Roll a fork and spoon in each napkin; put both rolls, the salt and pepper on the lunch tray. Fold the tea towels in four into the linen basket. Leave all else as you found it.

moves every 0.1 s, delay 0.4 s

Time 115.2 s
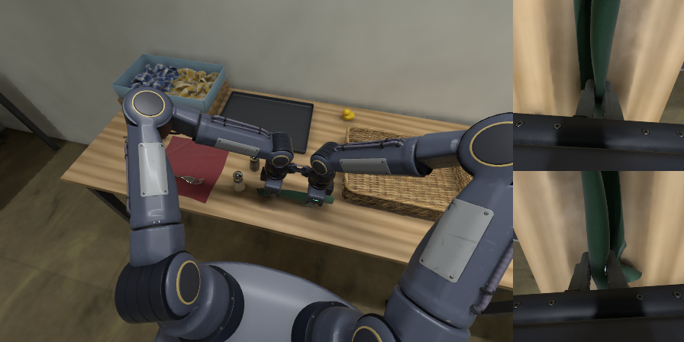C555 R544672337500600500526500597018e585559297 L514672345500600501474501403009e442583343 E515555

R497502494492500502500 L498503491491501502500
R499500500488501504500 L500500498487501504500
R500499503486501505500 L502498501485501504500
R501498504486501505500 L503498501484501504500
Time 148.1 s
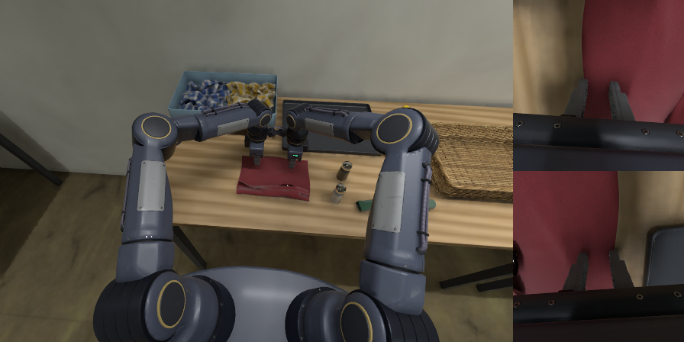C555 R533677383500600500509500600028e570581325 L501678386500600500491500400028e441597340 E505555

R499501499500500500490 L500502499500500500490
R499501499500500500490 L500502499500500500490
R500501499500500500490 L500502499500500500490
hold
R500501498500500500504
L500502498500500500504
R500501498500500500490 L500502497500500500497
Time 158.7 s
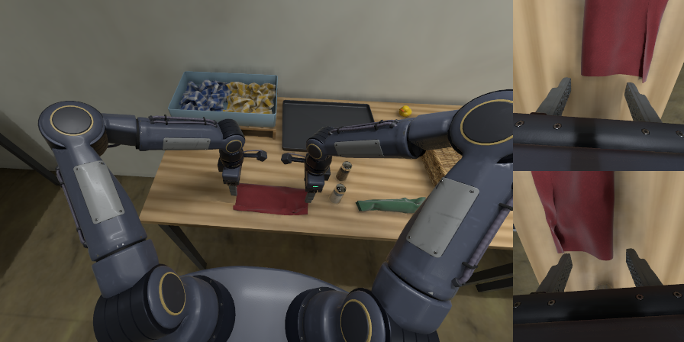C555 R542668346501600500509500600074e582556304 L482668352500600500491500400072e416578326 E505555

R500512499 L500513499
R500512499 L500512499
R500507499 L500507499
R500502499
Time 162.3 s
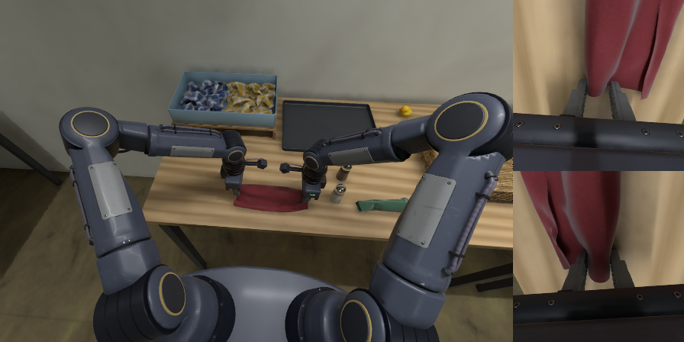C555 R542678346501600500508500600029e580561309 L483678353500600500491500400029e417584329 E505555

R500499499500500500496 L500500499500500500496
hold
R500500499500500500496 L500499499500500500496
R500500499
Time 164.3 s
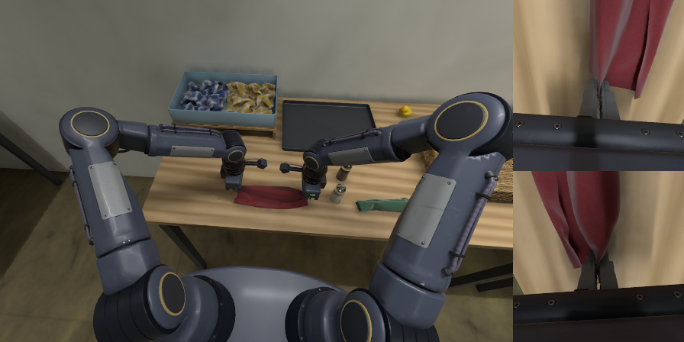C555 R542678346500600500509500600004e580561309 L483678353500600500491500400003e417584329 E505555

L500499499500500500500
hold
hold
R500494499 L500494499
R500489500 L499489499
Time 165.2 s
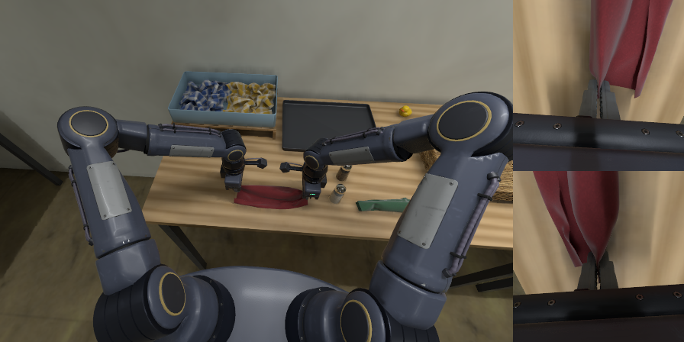C555 R542675346500600500508500600004e580559308 L483675353500600500491500400004e417582328 E505555

R500492500 L500492499
hold
hold
hold
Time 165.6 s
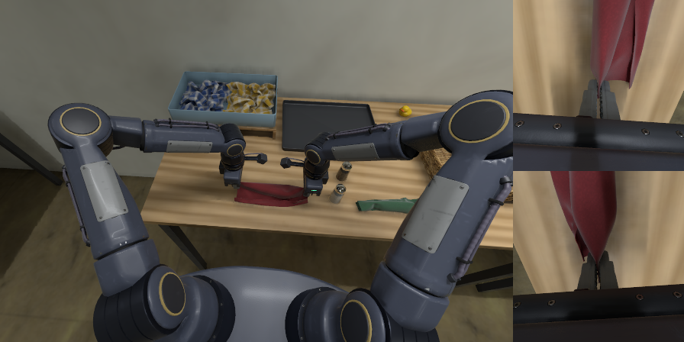C555 R542670346500600500508500600004e581557305 L483670353500600500491500400004e416579327 E505555

hold
hold
hold
R500494499 L500494499
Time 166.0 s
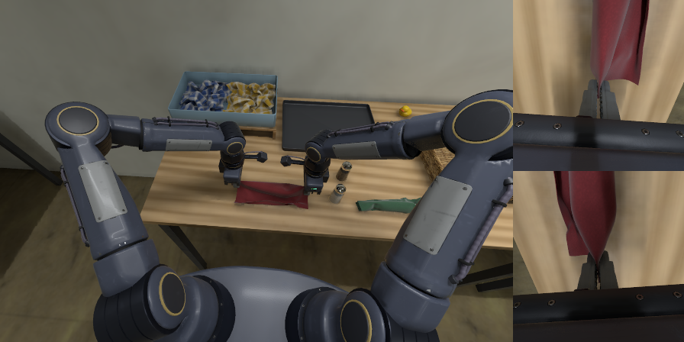C555 R542669346500600500509500600004e581556305 L483670353500600500491500400004e416579326 E505555

R501489499 L500490500e498499498
R501487500 L500487500
R500488500 L499487500
R500488500 L500487500
R500487500 L500488500
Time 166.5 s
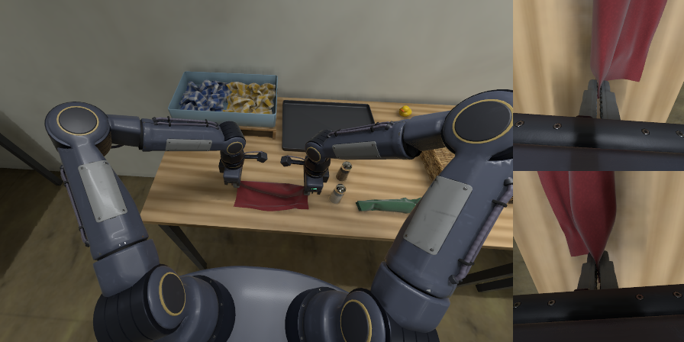C555 R542668346500600500509500600004e582555303 L483668353500600500491500400004e416578326 E505555

R500486500 L500487500
R500485501 L500485501
R501484502 L500484501
R501483501 L500484501
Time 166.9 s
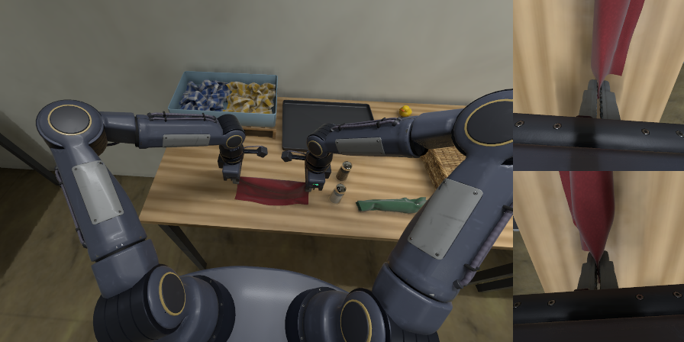C555 R542663346500600500509500600004e582553301 L483663354500600500491500400004e416575324 E505555

R501484501 L500484501
R500485501 L500485501
R500491500 L500490500
Le499503501
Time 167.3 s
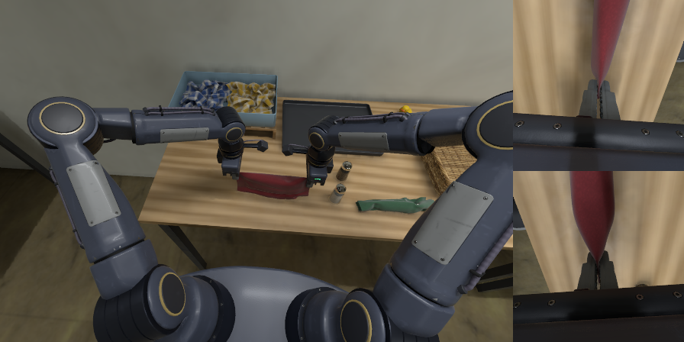C555 R542657347500600500509500600004e582551299 L483657354500600500491500400004e416573323 E505555

L500499499
hold
hold
hold
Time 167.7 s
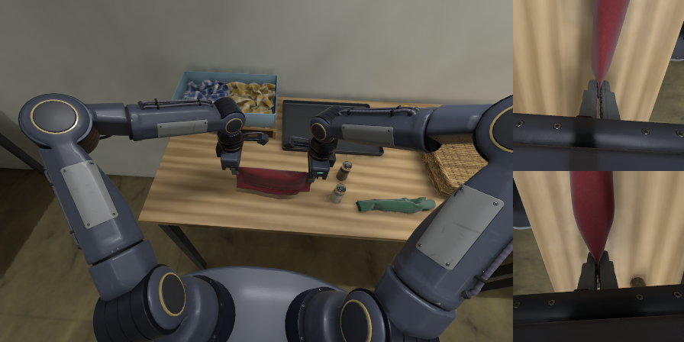C555 R543652348500600500509500600004e583550296 L483652355500600500491500400004e416570321 E505555

hold
hold
hold
hold
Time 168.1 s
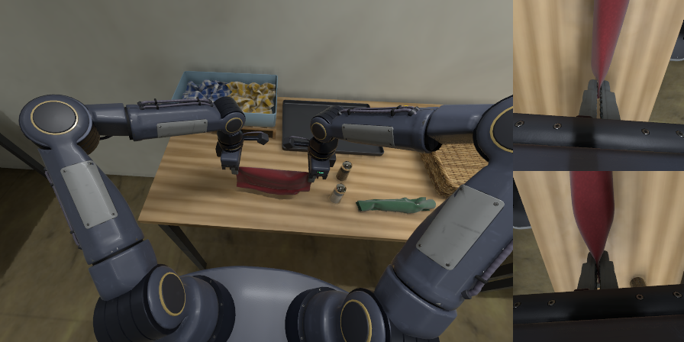C555 R543652348500600500509500600004e583550296 L483652355500600500491500400004e415571322 E505555

hold
hold
hold
hold
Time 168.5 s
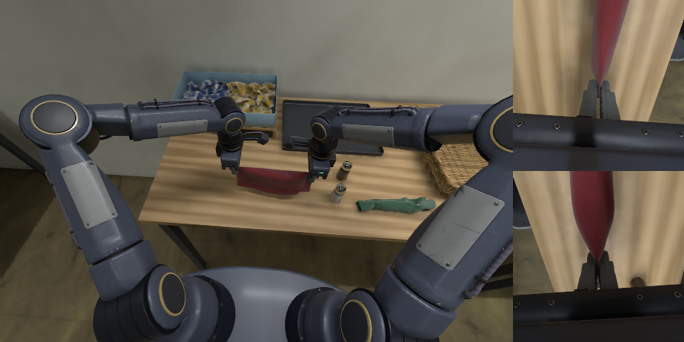C555 R543652348500600500509500600004e583550296 L483652355500600500491500400004e415571322 E505555

hold
R501490502 L500490502
R501481506 L501481506
R501477507 L501477507
R501478506e503499497 L501479507
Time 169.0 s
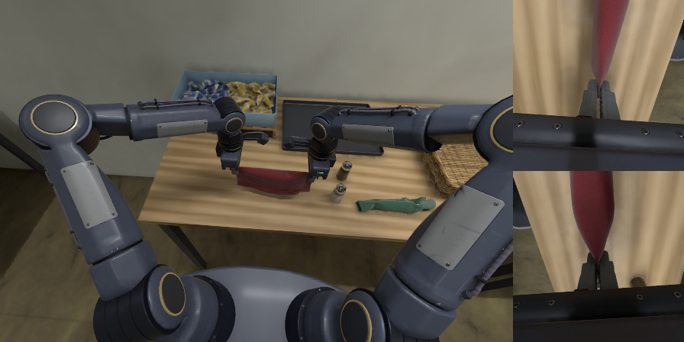C555 R543652348500600500509500600004e583550296 L483652355500600500491500400004e415571322 E505555

R501479506 L501479507
R501478507 L501478507
R501478510 L501478509
R502478513 L502478513
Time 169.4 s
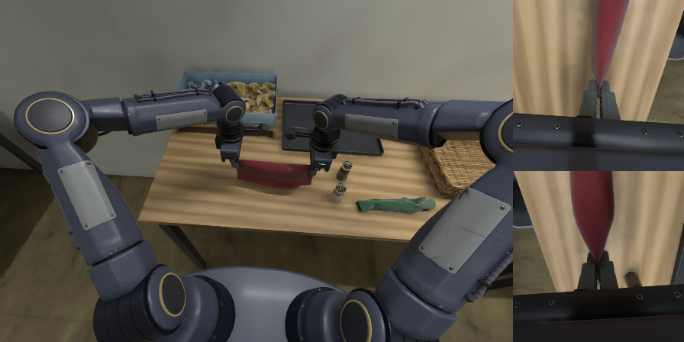C555 R543644350500600500508500600004e583548294 L483645358500600500491500400004e416569321 E505555

R502478515 L502478515e507501505
R501478515 L502478514e508502505
R501478514 L501479514
R501479512 L501480513
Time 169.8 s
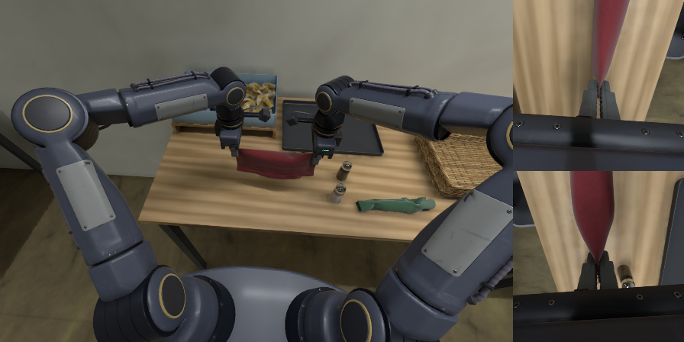C555 R543635355500600500509500600004e583548293 L484635362500600500491500400004e418566320 E505555

R501487507 L500487507
R501496502
L500499499
R500499499
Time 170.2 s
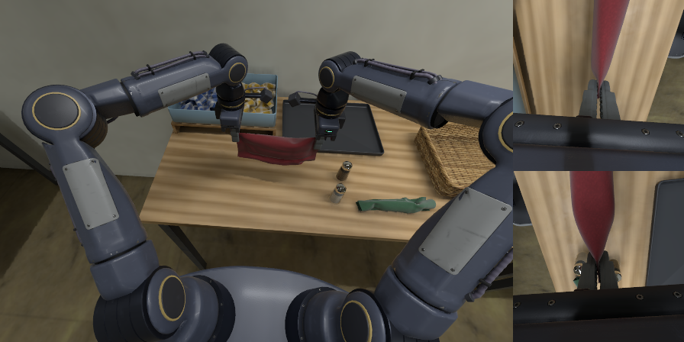C555 R544625362500600500509500600004e581548295 L485625369500600500491500400004e422566322 E505555

hold
hold
hold
hold
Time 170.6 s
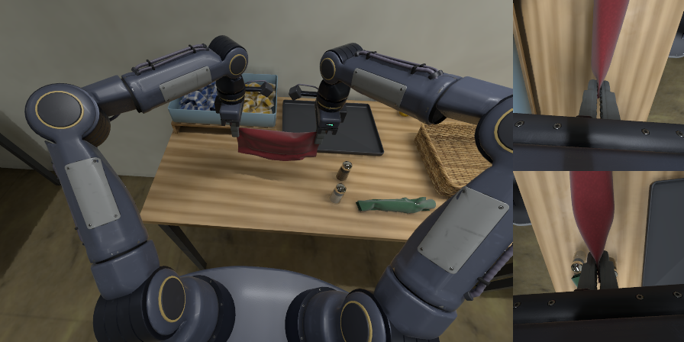C555 R544624363500600500508500600004e581548295 L485624370500600500491500400004e423566322 E505555

hold
hold
B501499500
hold
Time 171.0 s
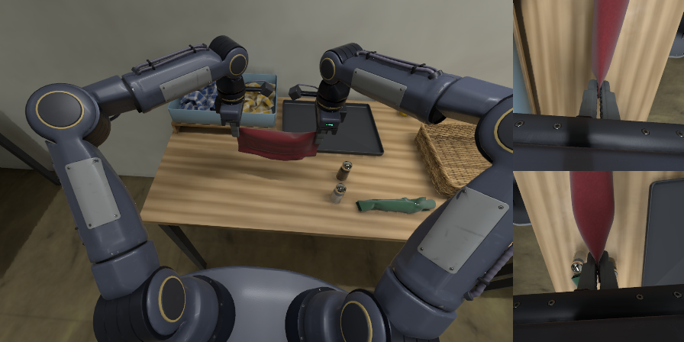C555 R544624363500600500509500600004e581548295 L485624370500600500491500400004e423566322 E505555

B501498500
B501498500
B501497500
B501497500
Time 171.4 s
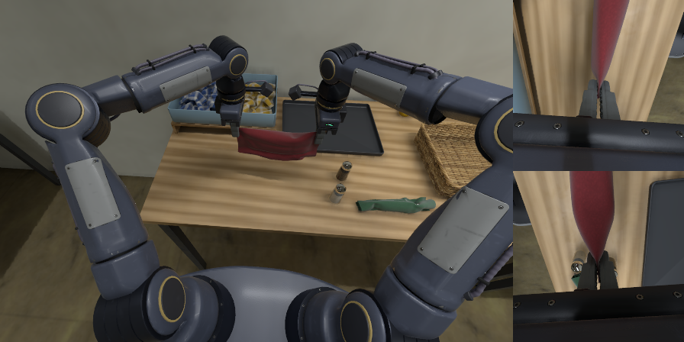C555 R544624363500600500509500600004e581548295 L485624370500600500491500400004e423566322 E505555

B501497500
B502497500
B502496500
B502496500
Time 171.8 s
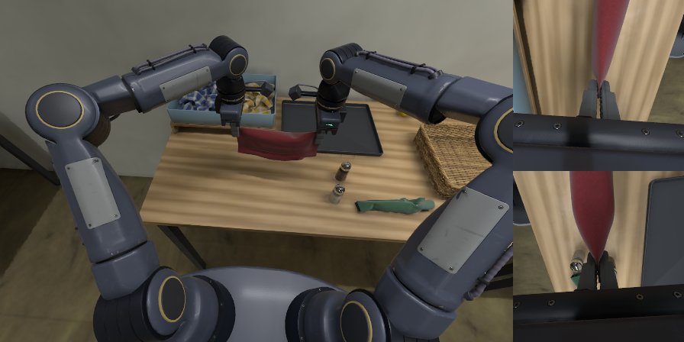C555 R544624363500600500509500600004e581548295 L485624370500600500491500400004e423566322 E505555

B502496500
B502496500
B502496500
B502496500
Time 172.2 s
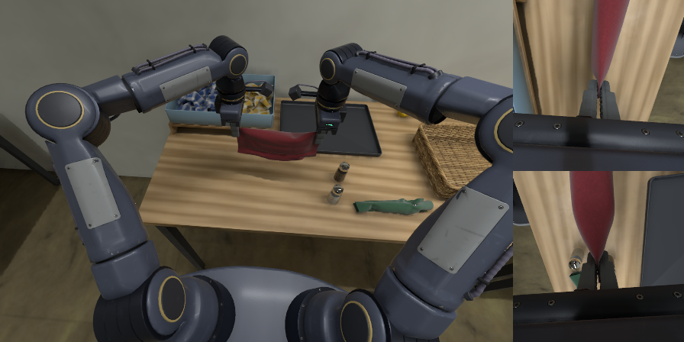C555 R544624363500600500509500600004e581548295 L485624370500600500491500400004e423566322 E505555

B503495500
B503495500
B502495500
B502495500
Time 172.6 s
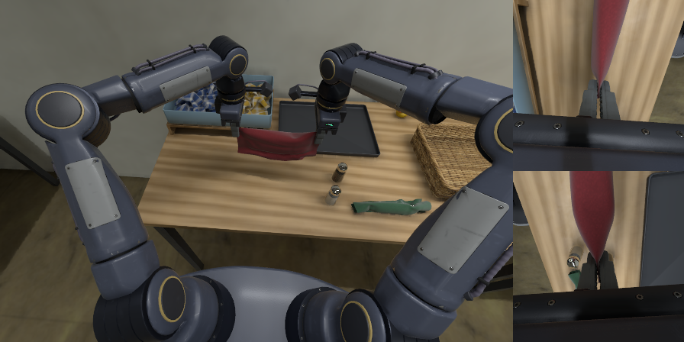C555 R544624363500600500509500600004e581548295 L485624370500600500491500400004e423566322 E505555

B502495500
B503495500
B503495500
B502495500
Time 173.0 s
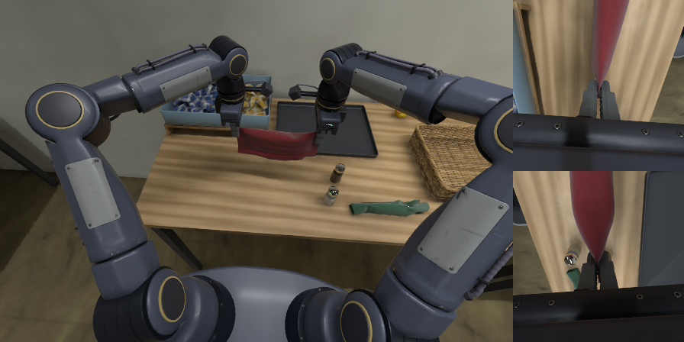C555 R544624363500600500509500600004e581548295 L485624370500600500491500400004e423566322 E505555

B502495500
B502496500
B502496500
B502496500
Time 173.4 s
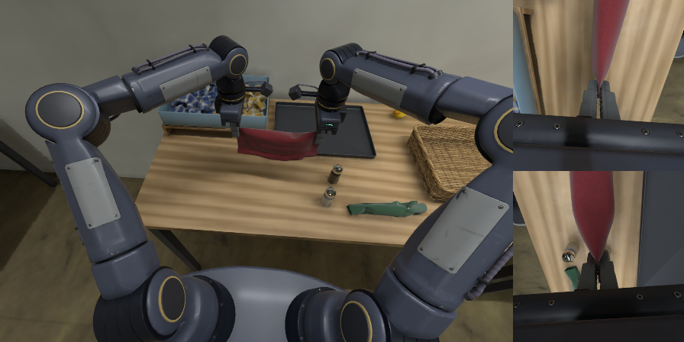C555 R544624363500600500509500600004e581548295 L485624370500600500491500400004e422566321 E505555

B503496500
B502496500
B502496500
B502497500
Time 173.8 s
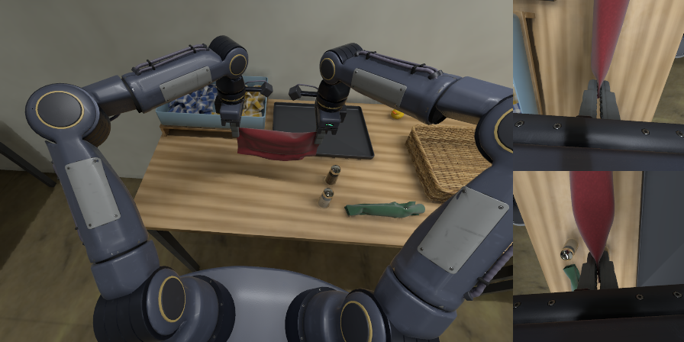C555 R544624363500600500509500600004e581548295 L485624370500600500491500400004e423566322 E505555

B502497500
B501497500
B501497500
hold
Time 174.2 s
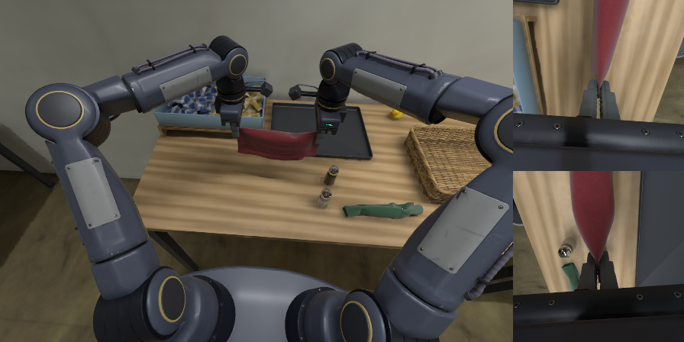C555 R544624363500600500509500600004e581548295 L485624370500600500491500400004e423566322 E505555

B501498500
L499499499
hold
hold
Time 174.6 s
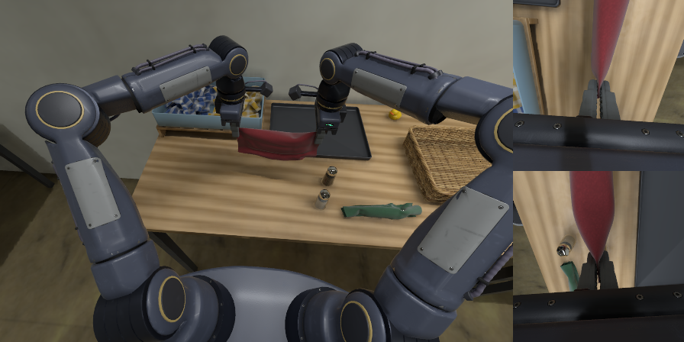C555 R544624363500600500509500600004e581548295 L485624370500600500491500400004e423566322 E505555

hold
hold
B500499500
hold
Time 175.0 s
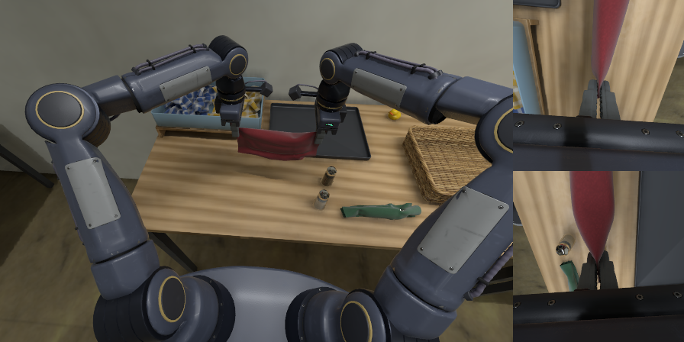C555 R544624363500600500509500600004e581548295 L485624370500600500491500400004e423566322 E505555

B501498500
hold
B501498500
B501498500
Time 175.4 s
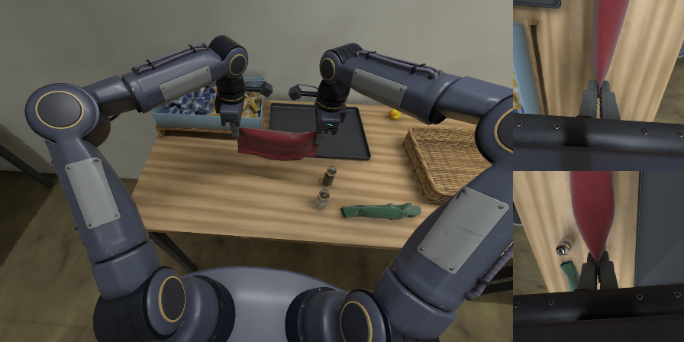C555 R544624363500600500509500600004e581548295 L485624370500600500491500400004e423566322 E505555

B502497500
B502497500
B502497500
B502496500
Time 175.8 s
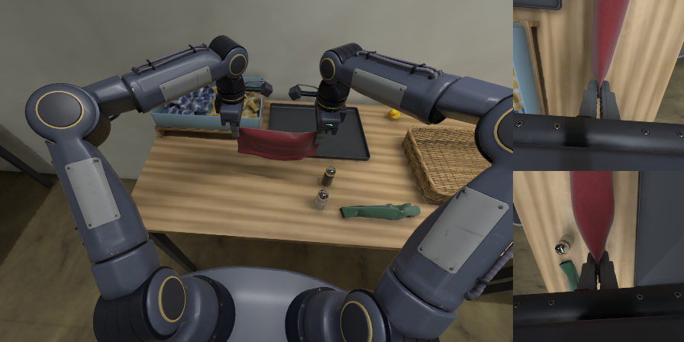C555 R544624363500600500509500600004e581548295 L485624370500600500491500400004e423566322 E505555

B502496500
B502496500
B502496500
B502495500
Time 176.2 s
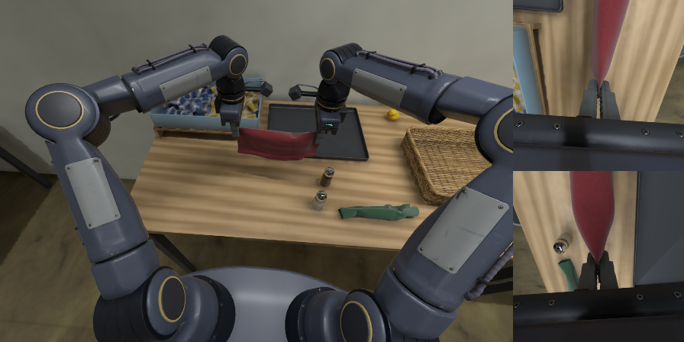C555 R544624363500600500509500600004e581548295 L485624370500600500491500400004e423566322 E505555

B502495500
B502495500
B502495500
B503495500
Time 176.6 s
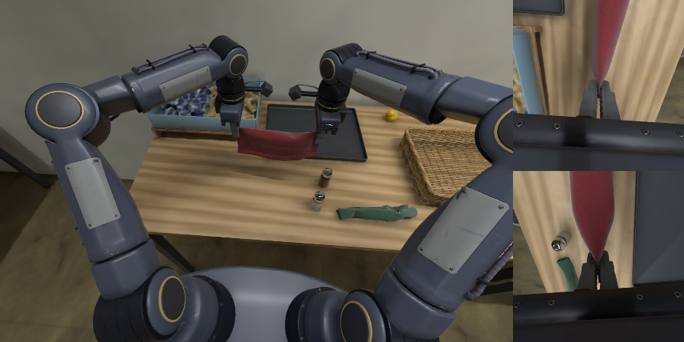C555 R544624363500600500509500600004e581548295 L485624370500600500491500400004e423566322 E505555

B503496500
B503495500
B502495500
B502495500
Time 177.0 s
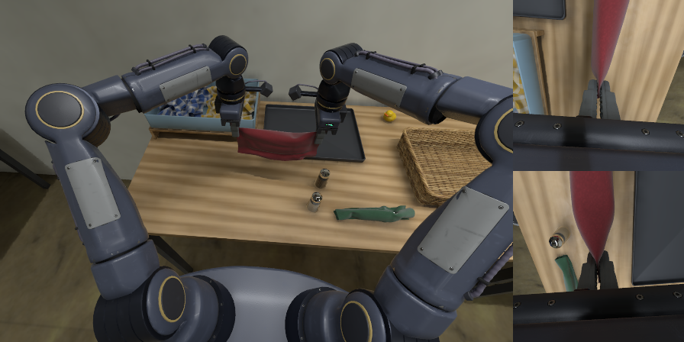C555 R544624363500600500509500600004e581548295 L485624370500600500491500400004e423566322 E505555

B502495500
B502495500
B502496500
B503496500
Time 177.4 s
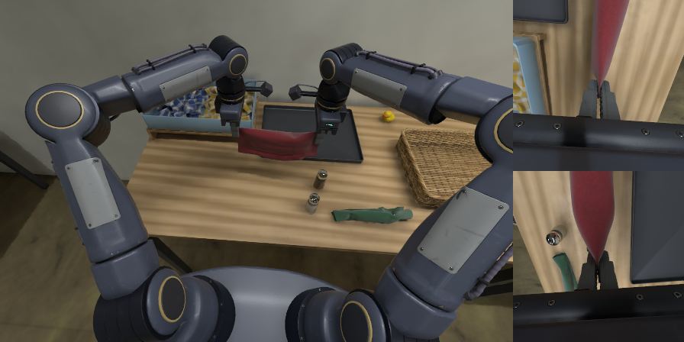C555 R544624363500600500509500600004e581548295 L485624370500600500491500400004e422566321 E505555

B503496500
B502496500
B501496500
B501496500
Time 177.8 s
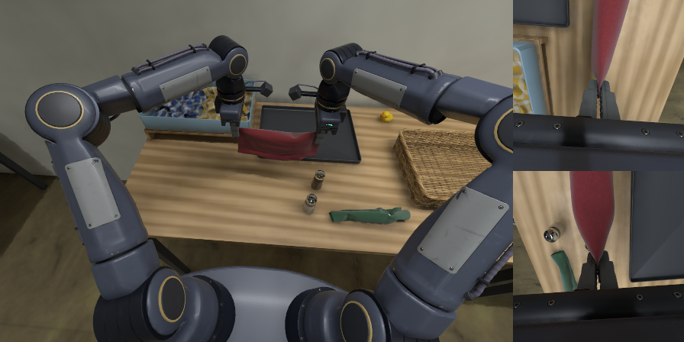C555 R544624363500600500509500600004e581548295 L485624370500600500491500400004e423566322 E505555

B502497500
B502497500
hold
B501498500
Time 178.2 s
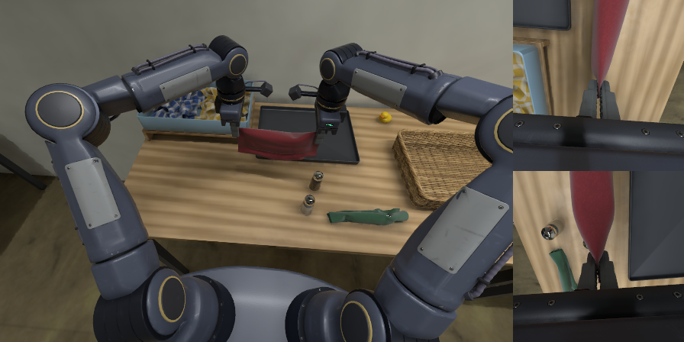C555 R544624363500600500509500600004e581548295 L485624370500600500491500400004e423566322 E505555

B501498500
hold
B501499500
hold
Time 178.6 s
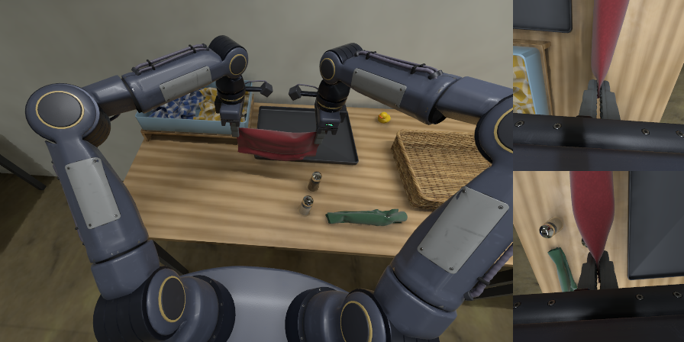C555 R544624363500600500509500600004e581548295 L485624370500600500491500400004e423566322 E505555

hold
B500499500
hold
hold
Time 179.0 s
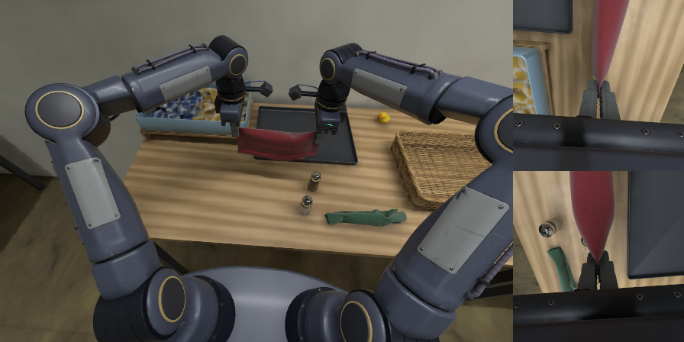C555 R544624363500600500509500600004e581548295 L485624370500600500491500400004e423566322 E505555

B500499500
B501498500
hold
B501498500
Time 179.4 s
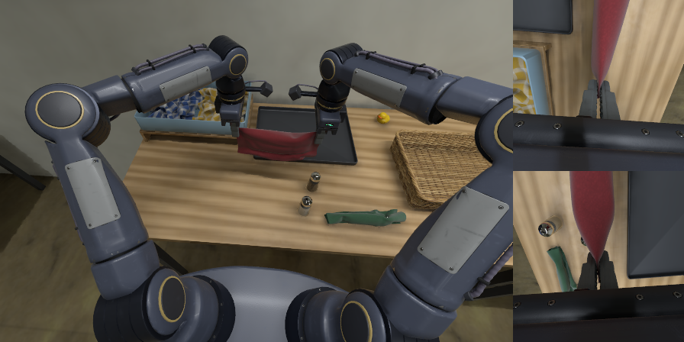C555 R544624363500600500509500600004e581548295 L485624370500600500491500400004e423566322 E505555

B501497500
B502497500
B502497500
B502497500
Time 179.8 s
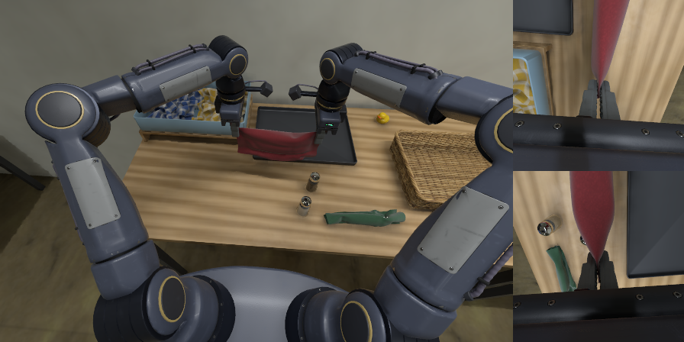C555 R544624363500600500509500600004e581548295 L485624370500600500491500400004e422566321 E505555

B502496500
B502496500
B502496500
B502496500
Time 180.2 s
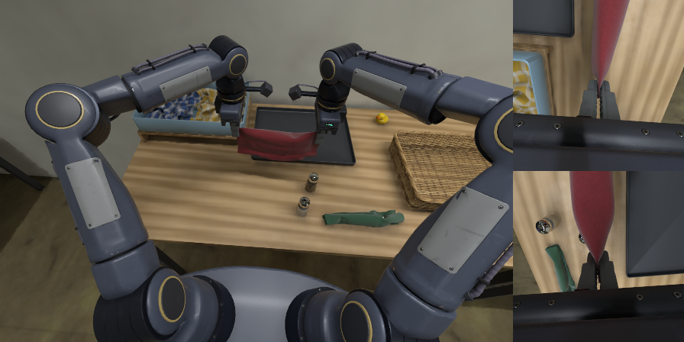C555 R544624363500600500509500600004e581548295 L485624370500600500491500400004e423566322 E505555

B502495500
B502495500
B502495500
B503495500
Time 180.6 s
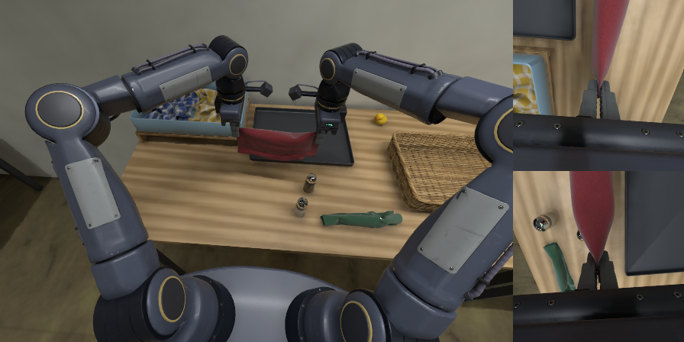C555 R544624363500600500509500600004e581548295 L485624370500600500491500400004e423566322 E505555

B503495500
B502495500
B502495500
B503495500
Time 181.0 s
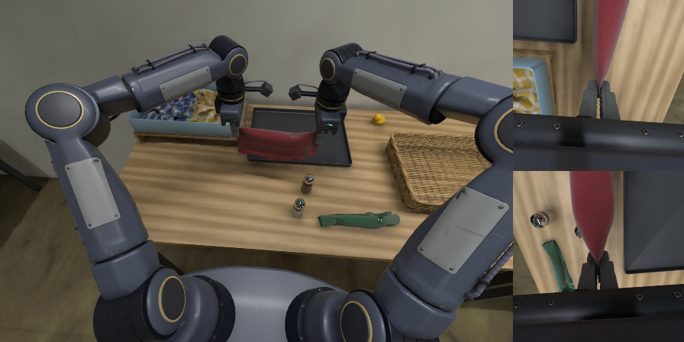C555 R544624363500600500509500600004e581548295 L485624370500600500491500400004e423566322 E505555

B503495500
B502496500
B502496500
B502496500
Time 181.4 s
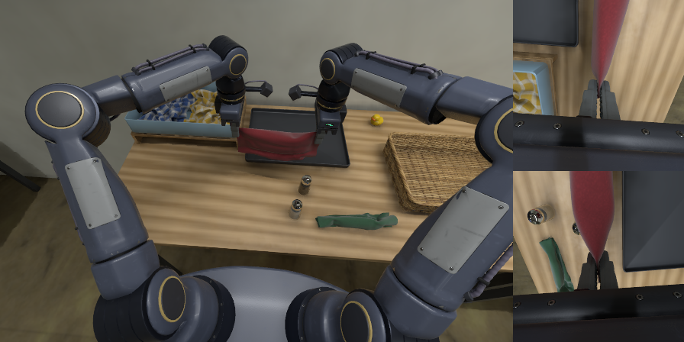C555 R544624363500600500509500600004e581548295 L485624370500600500491500400004e423566322 E505555

B502496500
B502496500
B502496500
B502496500
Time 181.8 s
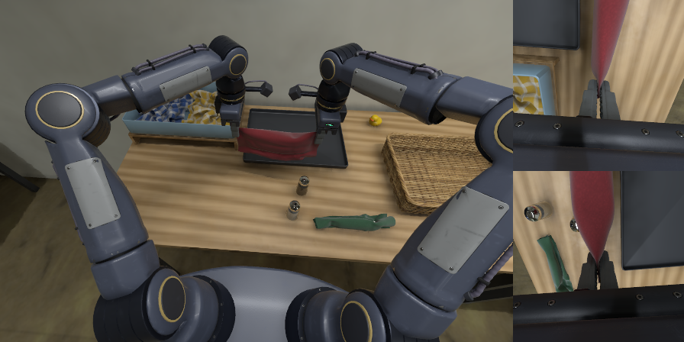C555 R544624363500600500509500600004e581548295 L485624370500600500491500400004e423566322 E505555

B502497500
B501497500
B501497500
hold
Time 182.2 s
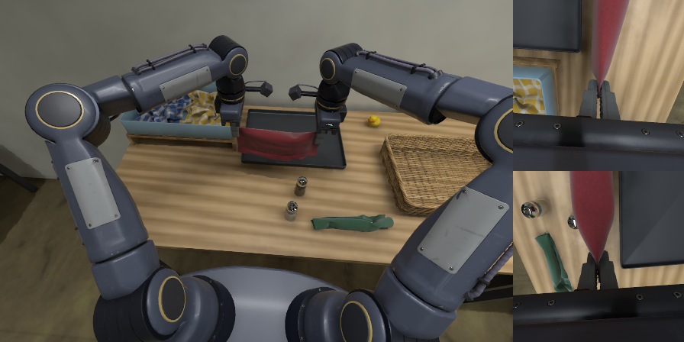C555 R544624363500600500509500600004e581548295 L485624370500600500491500400004e423566322 E505555

B501498500
hold
hold
B501499500
